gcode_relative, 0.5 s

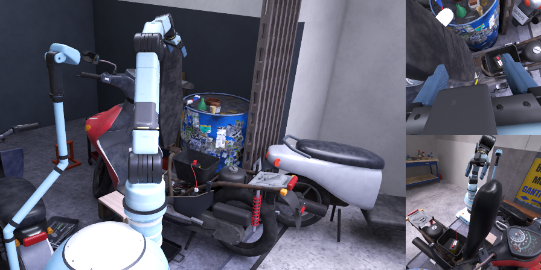R 804 489 1330, 63 16 -76, 10 -99 -12, 94. Camera -631 -955 1674, 70 59 -39, 66 -74 7

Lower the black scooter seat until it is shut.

G91 G1 X-17.9 Y100.7 Z47.9 A-0.4 B-3.5 C4.0 S94.0
